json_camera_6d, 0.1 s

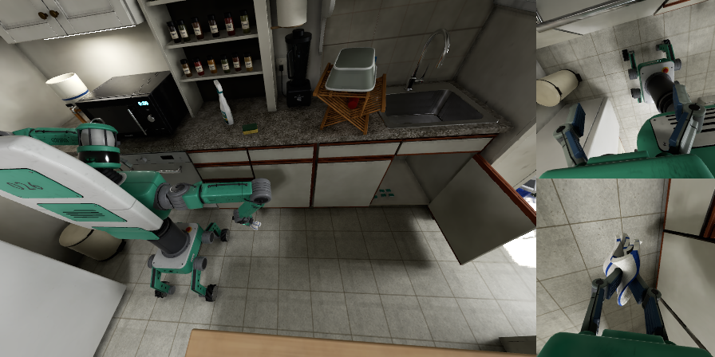R -122 309 1359, 23 37 90, 32 -90 29, 9. L -857 -64 1113, 12 66 74, 99 -2 -14, 116. Base. Camera 1581, -12 -66 -75
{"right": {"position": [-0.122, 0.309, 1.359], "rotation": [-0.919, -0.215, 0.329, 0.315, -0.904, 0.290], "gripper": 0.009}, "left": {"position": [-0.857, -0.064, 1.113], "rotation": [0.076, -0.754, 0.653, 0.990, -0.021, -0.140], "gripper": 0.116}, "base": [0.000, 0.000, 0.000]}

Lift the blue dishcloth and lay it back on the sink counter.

{"right": {"position": [-0.124, 0.291, 1.339], "rotation": [-0.918, -0.219, 0.330, 0.320, -0.902, 0.292], "gripper": 0.005}, "left": {"position": [-0.860, -0.081, 1.093], "rotation": [0.076, -0.753, 0.653, 0.990, -0.021, -0.139], "gripper": 0.116}, "base": [0.000, 0.000, 0.000]}
